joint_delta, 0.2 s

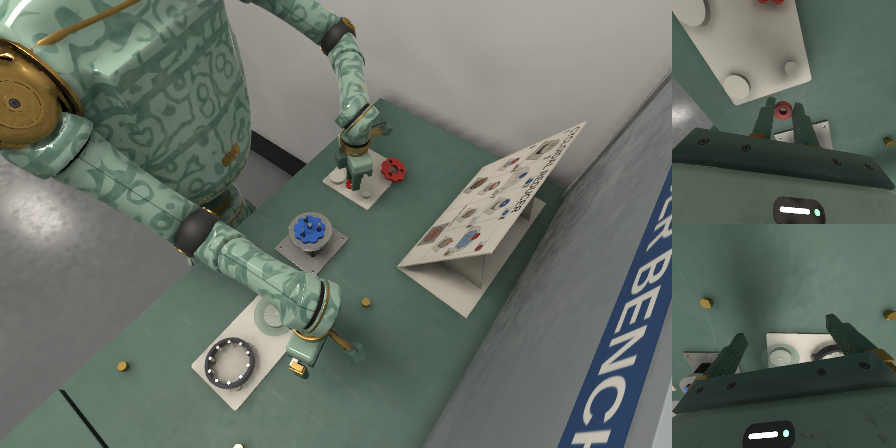R joints 30 -10 14 89 103 148 104, 473 -260 113, 0 0 -100, 0 -100 0, 110. L joints 42 33 -65 107 87 -115 -36, 377 145 86, 0 0 -100, 68 -73 0, 25. Torso joints 437. Base. Camera 582 -405 806, -22 49 -84, 91 41 -1

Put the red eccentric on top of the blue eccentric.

L527459472509526463307491
